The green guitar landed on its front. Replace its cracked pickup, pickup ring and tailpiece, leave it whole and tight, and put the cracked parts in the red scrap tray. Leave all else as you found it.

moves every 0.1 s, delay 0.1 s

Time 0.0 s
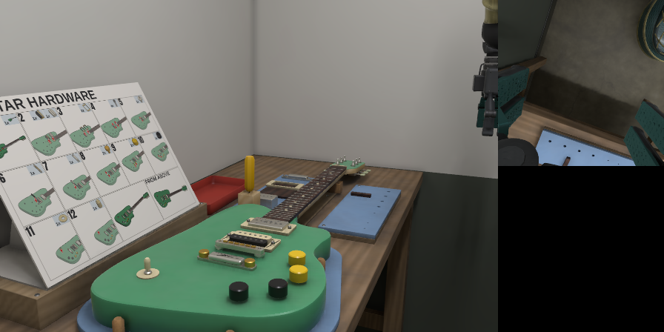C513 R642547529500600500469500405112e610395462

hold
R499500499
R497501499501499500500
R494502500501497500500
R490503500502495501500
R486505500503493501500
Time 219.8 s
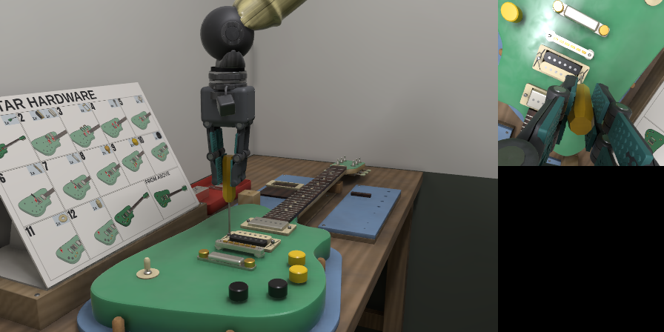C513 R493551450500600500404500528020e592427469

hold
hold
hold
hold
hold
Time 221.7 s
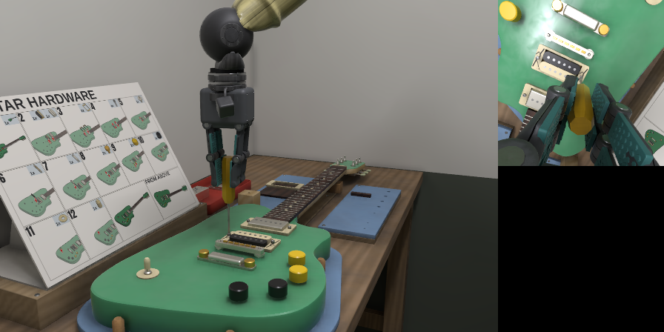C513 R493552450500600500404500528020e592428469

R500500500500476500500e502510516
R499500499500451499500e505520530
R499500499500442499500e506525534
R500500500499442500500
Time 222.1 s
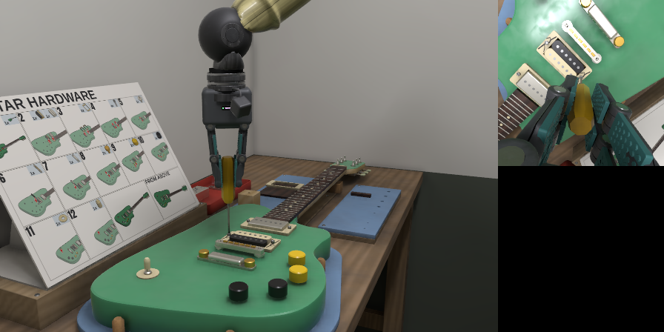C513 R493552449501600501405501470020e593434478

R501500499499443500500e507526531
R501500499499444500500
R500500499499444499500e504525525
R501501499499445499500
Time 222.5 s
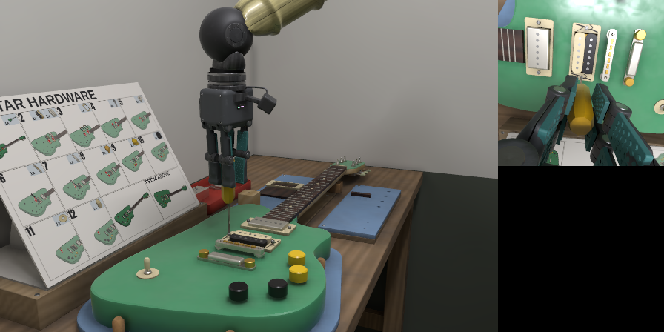C513 R493552449500600502461501408020e594444490

R501501499499446499500e504523521
R501501499499446499500
R501501500499447499500
R501501500499447499500e502521515
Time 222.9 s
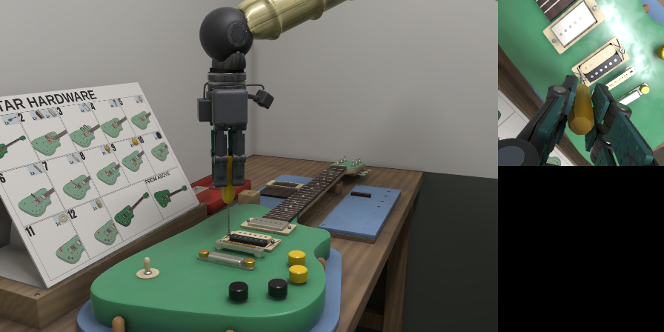C513 R493552449499600501541501409020e596453497

R501501499500447499500
R501501499500447499500e500519511
R501501499500447499500
R500501499499447499500e500517510
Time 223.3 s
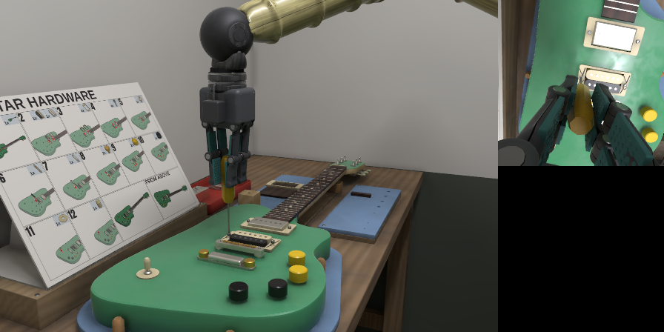C513 R493552449499600501594501466020e596461502

R500501499499447499500
R500501499499448499500e500516508
R501501499500449500500
R501501499500449500500e500515507
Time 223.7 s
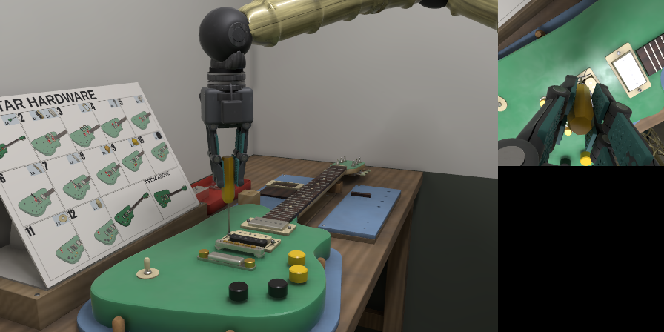C513 R493552450500600500590500544020e596467505

R502501499500449500500
R500501500499449499500e500513506
R501501499500449499500
R500501500500449499500e499513505
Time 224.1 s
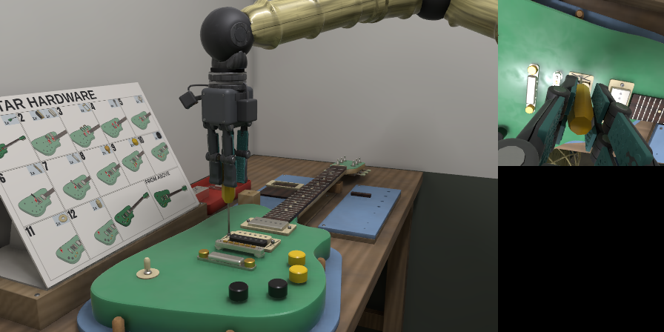C513 R493552450499600500524500597020e596472508

R500501500500449499500
R500501500500451499500e500511504
R501498500500469500500
R500493500500493500500
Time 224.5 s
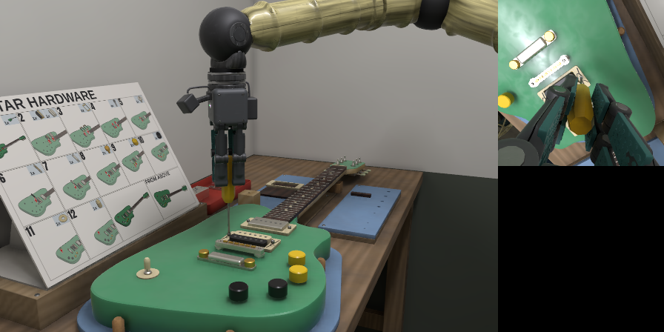C513 R493552450500600500470500595020e596477510

R501492500500519500500
R501493498501539500500e500489496
R500498497501548500500e498491495
R499500499500550500500
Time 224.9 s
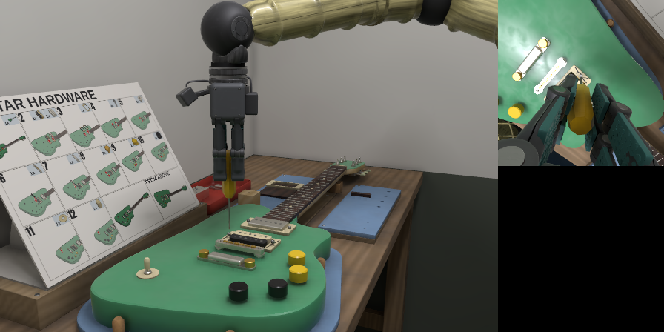C513 R493549450500600500517500598020e596473508

R500500499500551500500e500488495
R501499499500552500500
R500499498500552500500e500487494
R500500499500552500500
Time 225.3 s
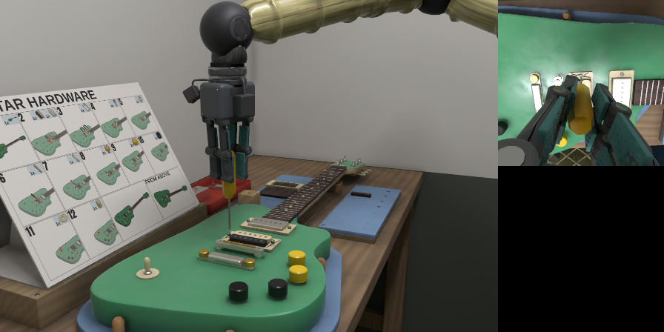C513 R493550449500600500582500557020e596467506

R500500500500552500500e500488494
R500499500500553500500
R500499500500553500500e500485492
R499499499500552500500e499486492
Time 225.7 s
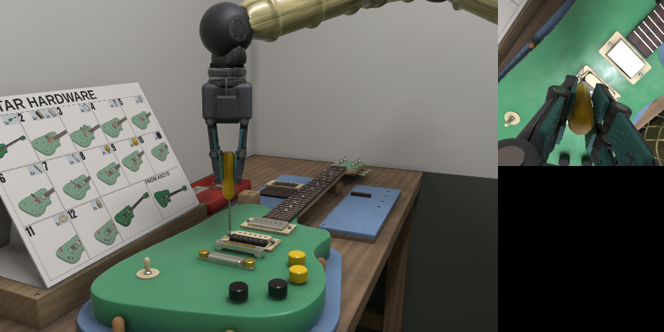C513 R493550450500600500598500481020e596461503

R500499499500552500500
R500499499500552500500e499484490
R500499499500553500500
R500500500500553500500e499483488
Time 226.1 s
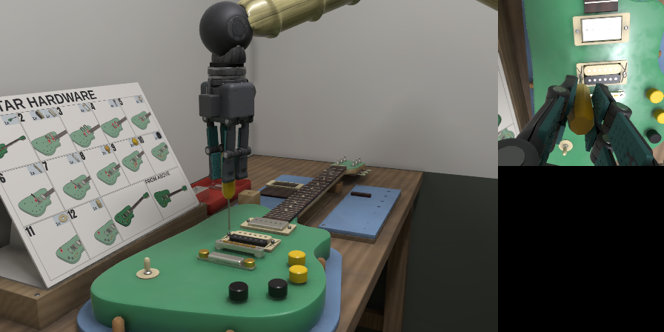C513 R493550449500600500555500416020e596454498

R500499499501552500500
R500499499501552500500e498482485
R500498500500554500500
R501500500500555500500e498480483
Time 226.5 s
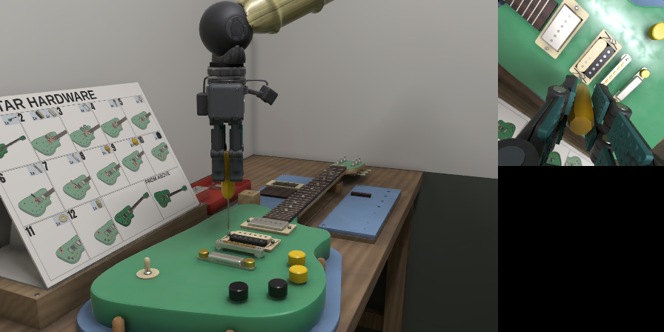C513 R493550449500600500478500403020e596446492

R500499500500555500500
R500499500500555500500e497478478
R500499500500556500500
R500500501500557500500e496478473
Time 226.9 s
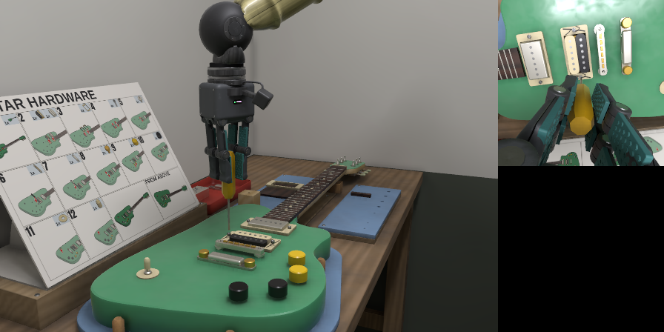C513 R493550449500600500412500452020e594436482

R500500500500557500500
R500499500500556500500e494478469
R500498499501538500500
R501499499501515500500
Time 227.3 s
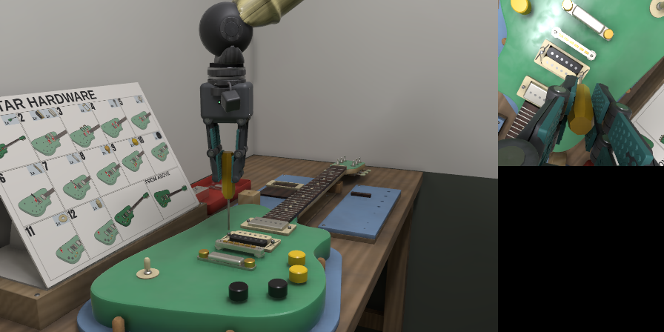C513 R493550449500600500403500526020e592427470

hold
R500500500
hold
R500501499
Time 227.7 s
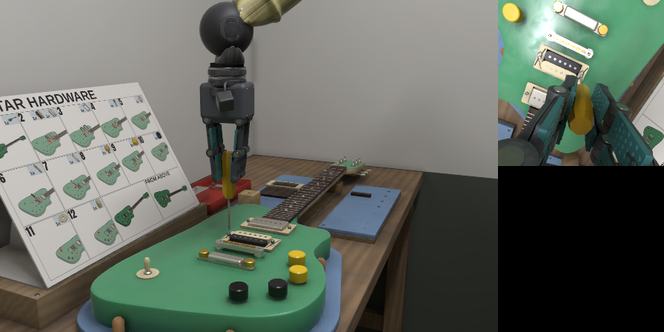C513 R493550450500600500404500528020e592427469

R500504499
R500506500
R500505500
R500503500
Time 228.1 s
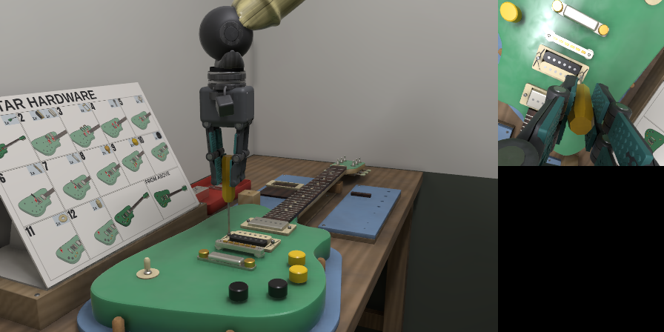C513 R493552450500600500404500528020e591427469

hold
hold
R500501499500476500500e504513519
R500501499500451500500
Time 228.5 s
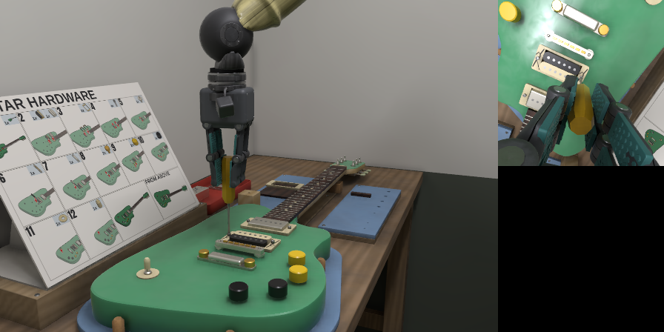C513 R493552449500600501401500514020e592429471

R501501501499442500500e507526536
R500501501498441499500
R500501499499442499500e505527531
R500501499499443500500
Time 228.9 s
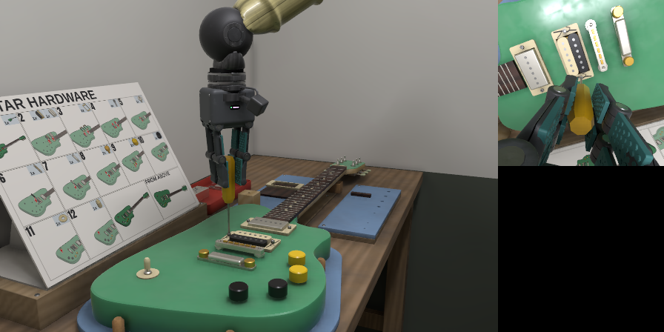C513 R493552449500600501426501433020e594439485

R500501499499444500500e504525525
R500501499499444500500
R501501500499444500500e503524521
R501501500499445500500
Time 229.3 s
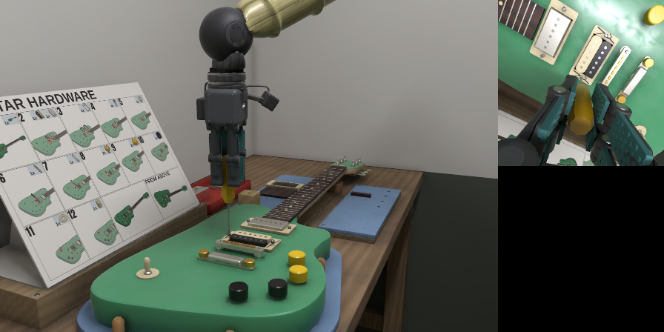C513 R493552449500600501501501400020e595449494

R500501500499446499500e502522517
R500501500499447499500
R500501498500447499500e501520513
R501501498500446500500
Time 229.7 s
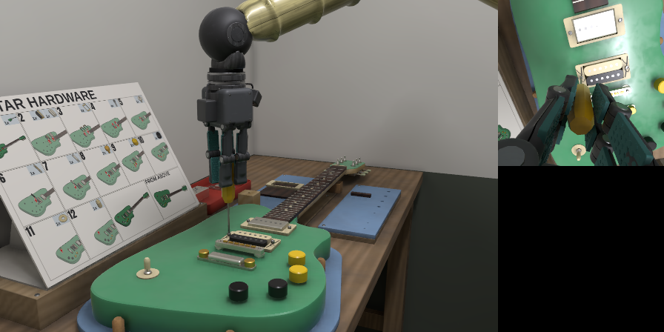C513 R493552449500600501573501432020e595457500

R501501499499446500500e501519511
R500501499499447499500
R500501500499447499500e500518510
R500501499499447499500
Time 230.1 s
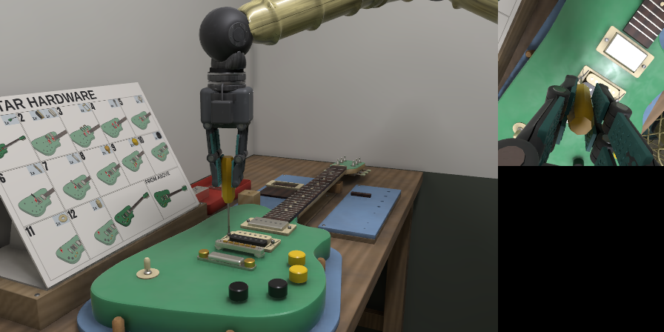C513 R493552450500600501600500506020e596464504

R501501500499449500500e501515508
R501501500499449500500
R501501500499449500500e501515507
R500501499500449500500
